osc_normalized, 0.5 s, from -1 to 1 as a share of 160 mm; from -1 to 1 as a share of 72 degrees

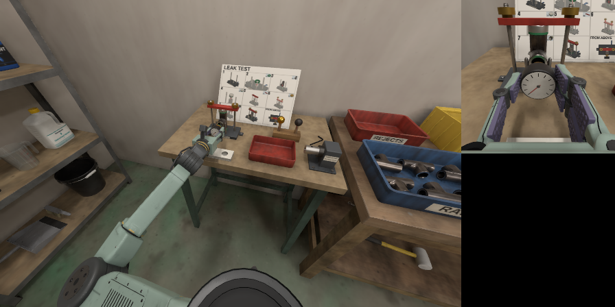R 832 207 73, 99 -8 -14, -8 -100 0, 48. Base. Head 11 41. Camera 238 17 486, 74 15 -66, 20 -98 0

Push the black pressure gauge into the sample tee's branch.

[0.035, -0.003, 0.001, 0.000, 0.000, 0.000, 0.35, 0.000, 0.000, 0.000, 0.000, 0.000]
